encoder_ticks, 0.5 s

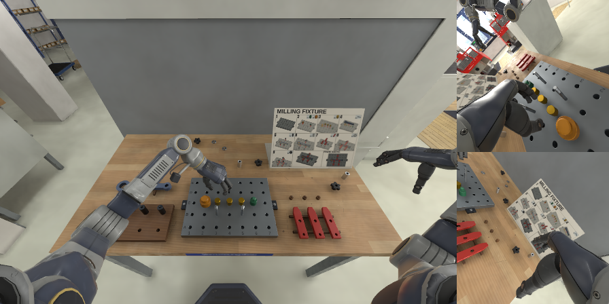R joints 63 57 -10 71 49 -112 -57, 430 -541 1094, 0 0 -100, 90 43 0, 96, tips 15 -12 123, 21 106 124, 4 106 125, -13 107 122, -28 104 102. L joints 27 49 -61 72 82 -87 -74, 470 40 951, -1 -9 -100, 29 95 -9, 43, tips 15 -18 124, 24 -76 125, 7 -76 125, -10 -40 66, -21 -39 59. Torso joints 669. Base. Head 0 46. Camera 115 -2 1531, 70 0 -72, 0 -100 0
2763,2692,1939,2853,2607,778,1396,96,15,-12,123,21,106,124,4,106,125,-13,107,122,-28,104,102,2351,2610,1357,2873,2985,1060,1203,43,15,-18,124,24,-76,125,7,-76,125,-10,-40,66,-21,-39,59,669,0,0,2048,2046,2568

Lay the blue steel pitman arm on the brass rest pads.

2763,2694,1939,2853,2607,777,1397,96,15,-12,123,21,106,124,4,106,125,-13,107,122,-28,104,102,2525,2530,1375,2949,2935,1100,1304,44,15,-18,124,24,-77,125,7,-76,125,-10,-41,66,-21,-39,59,668,0,0,2048,2046,2569
